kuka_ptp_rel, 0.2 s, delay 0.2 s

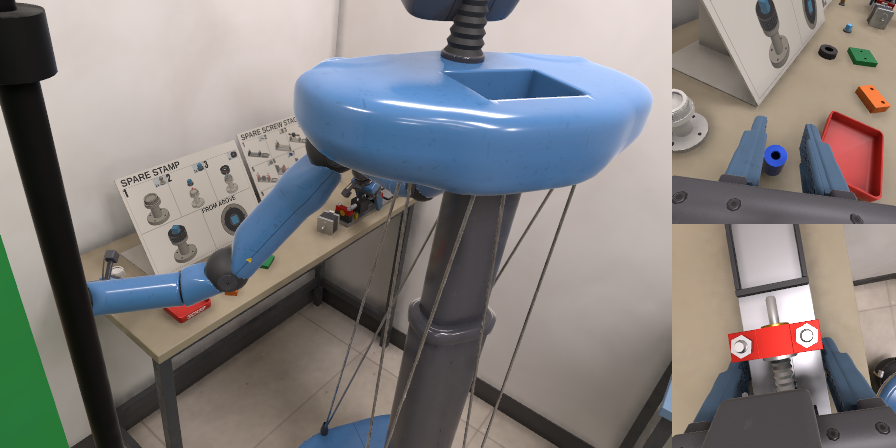R joints -11 39 47 -25 -78 75, 690 -193 869, 22 -38 -90, -87 -50 0, 70. L joints 78 30 54 57 -112 70, 337 599 921, 68 -58 -46, -65 -76 0, 34. Torso joints 727. Base. Camera -772 561 1782, 78 -33 -53, -35 -93 8

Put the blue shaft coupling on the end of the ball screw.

R: GRIP(59.7)
L: PTP_REL {A1 0.11, A2 1.93, A3 -6.83, A4 -0.89, A5 2.35, A6 -4.18}
